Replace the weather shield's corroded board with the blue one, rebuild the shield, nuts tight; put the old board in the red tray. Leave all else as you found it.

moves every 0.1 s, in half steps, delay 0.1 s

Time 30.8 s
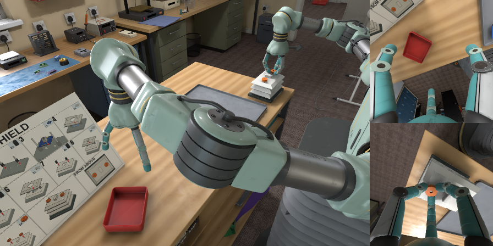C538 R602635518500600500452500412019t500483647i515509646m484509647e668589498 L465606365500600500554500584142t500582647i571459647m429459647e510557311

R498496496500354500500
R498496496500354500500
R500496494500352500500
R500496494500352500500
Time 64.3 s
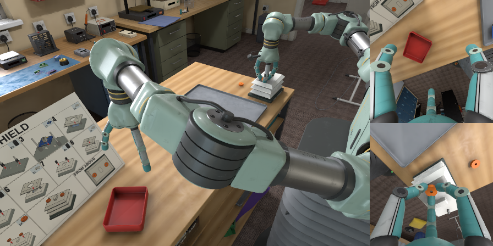C538 R587635501500600500498500600019t500483647i515510646m484509646e658579498 L464606365500600500554500584142t500582647i571459647m429459647e510557311

R501494496500402500500
hold
hold
hold
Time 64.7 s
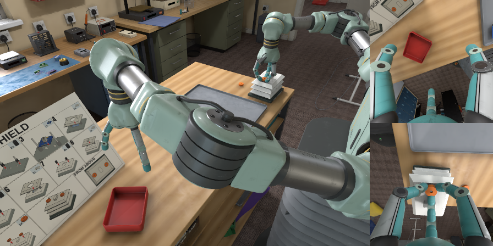C538 R587635500500600500457500590019t500483647i515510646m484509646e658578498 L464606365500600500554500584142t500582647i571459647m429459647e510557311

hold
R503496497500516500500t500506498i494494497m507496497
R503496497500536500500t500501500i499500500m501500500
R503496497500576500500t500499500i501501500m499501500
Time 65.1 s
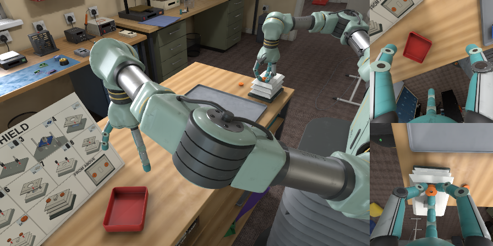C538 R587635500500600500465500594021t500482647i516510647m484510647e658578498 L464606365500600500554500584142t500582647i571459647m429459647e510557311

R500496497500610500500t500497500i502501500m497500500e493506502
R501498498500634500500t500496499i503502499m496500499
R501498498500642500500t500493499i505503499m494502499
R501498498500644500500i504502500m496502500
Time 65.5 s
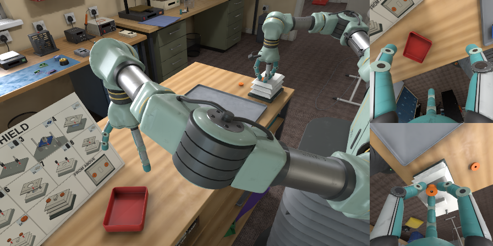C538 R587635500500600500536500593029t500478647i519512646m480511646e658580498 L464606365500600500554500584142t500582647i571459647m429459647e510557311

R501496498500646500500t500497500m498501500
R501498498500646500500i501500500
R503498497500646500500
R503498497501644498500m500500501
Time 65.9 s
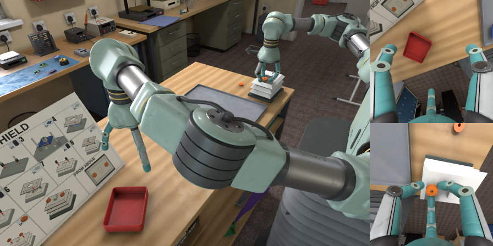C538 R587635500500600500595500530034t500475647i521513646m478513646e657582498 L464606365500600500554500584142t500582647i571459647m429459647e510557311

R503496497500644500500
R500496497500644500500
R500496497500644500500
R500498497500644500500
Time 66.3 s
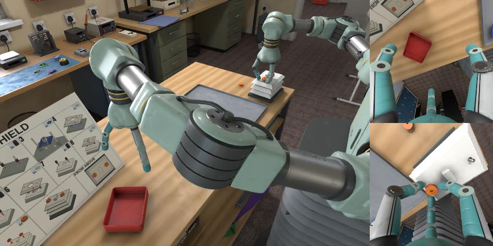C538 R587635500500600500584500446034t500475647i521513646m478513647e657585499 L464606365500600500554500584142t500582647i571459647m429459647e510557311

R501498498500644500500e492508501
R501498498500644500500
R501498498500644500500
R500496497500644500500
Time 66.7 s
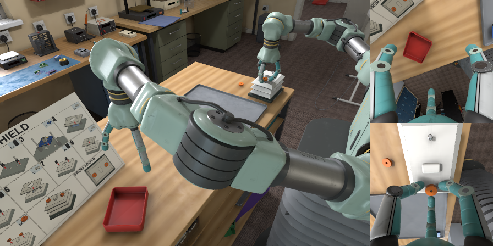C538 R587635500500600500522500403034t500475647i521513646m478513647e657587499 L464607365500600500554500584142t500582647i571459647m429459647e510557311

R500498497500644500500
R503498497500644500500
R503498497500646500500
R503496497500644500500
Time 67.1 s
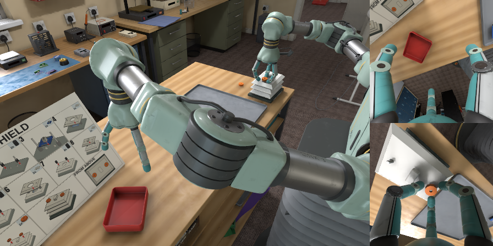C538 R587635500500600500439500421034t500475647i521513646m478513647e656590499 L464606365500600500554500584142t500582647i571459647m429459647e510557311

R500496497500644500500
R501496498500644500500
R501498498500636500500
R501498498500596500500
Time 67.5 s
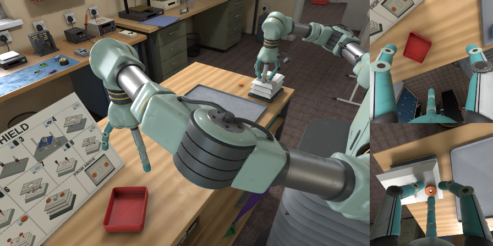C538 R587635500500600500400500507034t500475647i521513646m478513647e655594499 L464606365500600500554500584142t500582647i571459647m429459647e510557311

R501498498500548500500
hold
hold
hold
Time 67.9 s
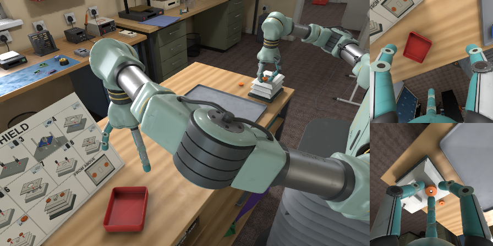C538 R587635500500600500404500528034t500475647i521513646m478513647e655595499 L464606365500600500554500584142t500582647i571459647m429459647e510557311

R501496498500498500500t500505500i497497500m505497499
R501496498500496500500
R501496498500494500500t500505500i496497500m505497500
R501498496500494500500t500505500i496498500m504498500
R501498496500492500500t500505500i496498500m504498500
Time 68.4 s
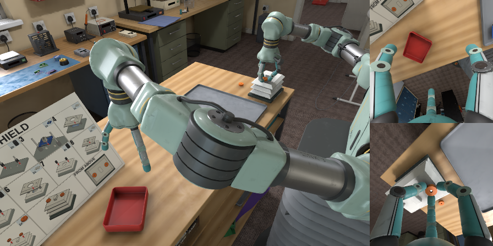C538 R587635501500600500403500525024t500480647i517510646m483510647e655595499 L464606365500600500554500584142t500582647i571459647m429459647e510557311

R501498498500484500500t500500499i496498500m501500500
R501496498500444500500t500499499i498499500
R501498498500400500500t500506498i495497498m507496497
R501498498500366500500t500511496i491494495m511494494
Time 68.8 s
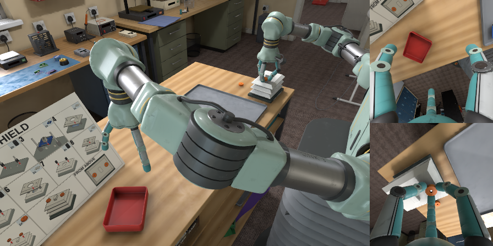C538 R587635501500600500400500497022t500481647i515510647m483509647e655594499 L464606365500600500554500584142t500582647i571459647m429459647e510557311

R501498498500356500500t500511496i491493494m512494494
R500496497500354500500t500510496i490492494m513494494
R500496497500354500500t500511495i488491493m514494493
R500496497500352500500m515494493
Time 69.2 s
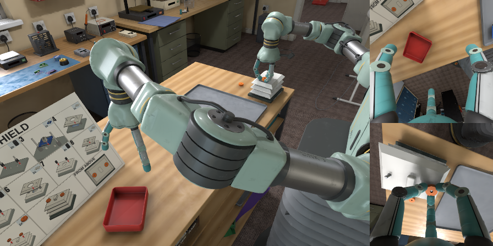C538 R587635501500600500431500428020t500482646i515510646m484508646e656591499 L464606365500600500554500584142t500582647i571459647m429459647e510557311

R500496497500352500500
R501496496500354500500i488490493
R501496496500354500500
R501496496499354502500
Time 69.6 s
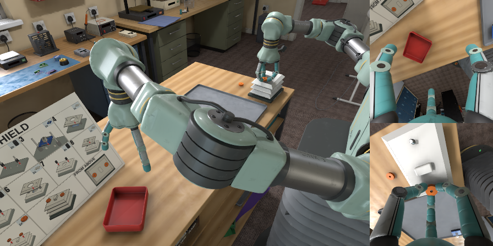C538 R587635501500600500513500401019t500482646i515509646m484508646e656588499 L464606365500600500554500584142t500582647i571459647m429459647e510557311

R503496497499354502500
R503496497500354500500
R503496497500354500500
R501496496500352500500
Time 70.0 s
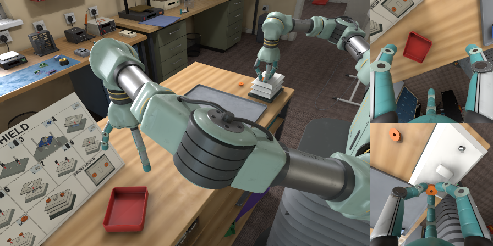C538 R587635500500600500591500458019t500482646i516509646m485508646e657584499 L464606365500600500554500584142t500582647i571459647m429459647e510557311

R501496498500352500500
R501496498500354500500
R500496497500354500500
R500496497500354500500
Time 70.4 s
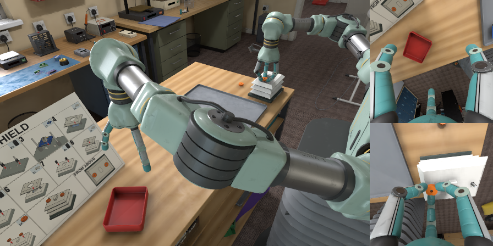C538 R587635500500600500594500535019t500483646i516509646m485508646e657582498 L464606365500600500554500584142t500582647i571459647m429459647e510557311

R500496497500354500500
R500496497500354500500
R500496497500354500500i487490492m514494493
R500496497499352502500
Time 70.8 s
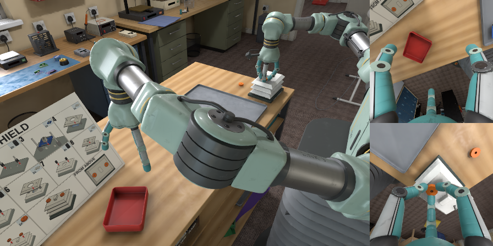C538 R587635500500600500532500595019t500483646i516509646m485509646e657580498 L465606365500600500554500584142t500582647i571459647m429459647e510557311

R500496497499360502500
R500496497500402500500
hold
R500496497500486500500
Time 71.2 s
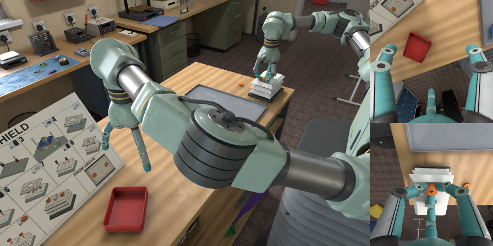C538 R587635501500600500459500591019t500483646i515509646m484508646e658578498 L465606365500600500554500584142t500582647i571459647m429459647e510557311

hold
hold
R500496497500516500500t500508497i490492494m511496495
R498496499500538500500t500503499i497497498m504499498
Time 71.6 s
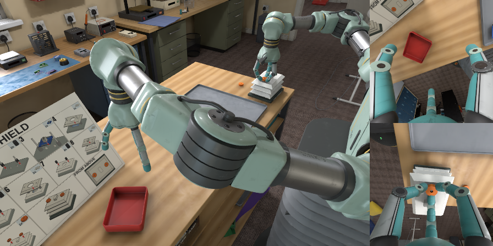C538 R587635501500600500456500590019t500483646i515509646m484508646e658578498 L465606365500600500554500584142t500582647i571459647m429459647e510557311

R500496497500576500500t500499500i501500500m499500500e493500502
R500496497502610501500t500498500i501502500m498501500
R500496497502634501500t500497500i502502500m497501500
R500498497500642500500t500496500i503503500m497502500
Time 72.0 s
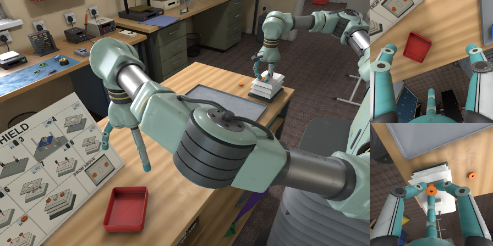C538 R587634500500600500514500599024t500480647i517510646m482510647e658578498 L464606365500600500554500584142t500582647i571459647m429459647e510557311

R503498497500642500500t500495500i504502500m495502500
R503498497500640500500m496502500
R503496497500640500500i502501500m498501500
R500496497500640500500
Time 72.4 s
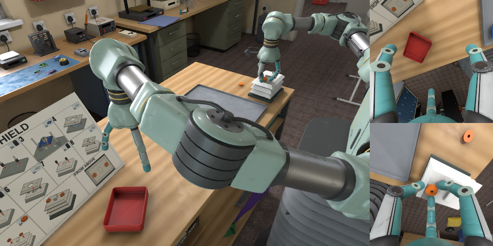C538 R587634500500600500584500554034t500475647i521512646m478512647e657581498 L464606365500600500554500584142t500582647i571459647m429459647e510557311

R501498498500640500500
R501498498500640500500
R501498498500640500500
R500496497500640500500
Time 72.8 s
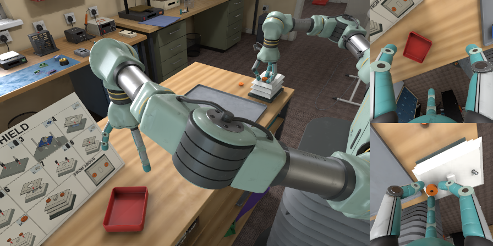C538 R587634500500600500596500472034t500475647i521512646m478512647e657584499 L464606365500600500554500584142t500582647i571459647m429459647e510557311

R500496497500640500500
R501498496500640500500
R501498498500640500500
R501498498500640500500
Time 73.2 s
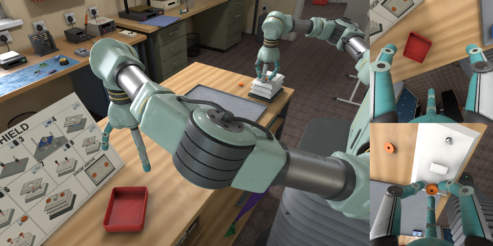C538 R587634500500600500541500409034t500475647i521512646m478512647e657587499 L464606365500600500554500584142t500582647i571459647m429459647e510557311

R503498500500642500500
R501498498500642500500
R501498498500640500500e489510501
R500496497500640500500
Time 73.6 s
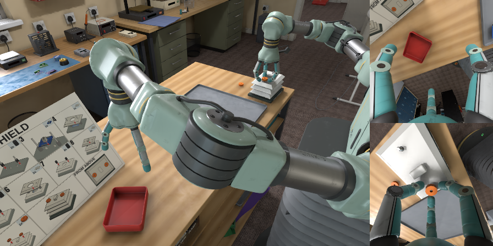C538 R587634501500600500467500405034t500475647i521512646m478512647e656589499 L464606365500600500554500584142t500582647i571459647m429459647e510557311

R501496496500640500500
R503496497500640500500
R503498497500640500500
R501498498500640500500
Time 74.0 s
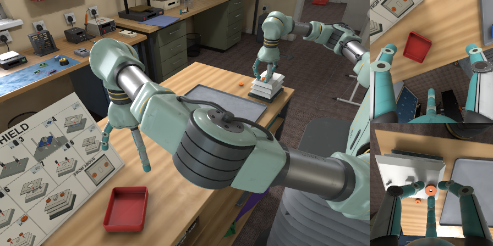C538 R587634500500600500407500463034t500475647i521512646m478512647e656592499 L464606365500600500554500584142t500582647i571459647m429459647e510557311

R500498497500640500500
R501498498500632500500
R503498497500592500500
R503498497500548500500
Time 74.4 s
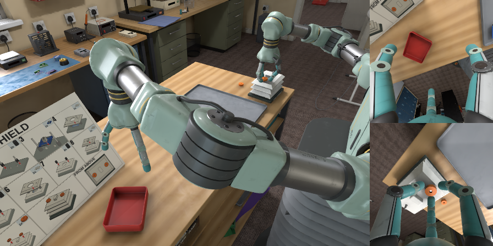C538 R587635500500600500413500549034t500475647i521512646m478512647e654596499 L464606365500600500554500584142t500582647i571459647m429459647e510557311

hold
R501496498
hold
R501496498500498500500t500505500i497498500m504498500
R501498498500496500500t500506500i496497500m505497500
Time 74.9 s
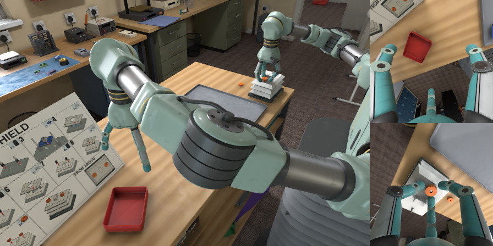C538 R587634500500600500416500554033t500476647i521512646m478512647e654596499 L464606365500600500554500584142t500582647i571459647m429459647e510557311

Rt500506500m505497500
R501498498500494500500t500506500i496498500m505497500
R500496497500494500500t500501500i496498500m505497500
R500496497500492500500i496498500m501500499
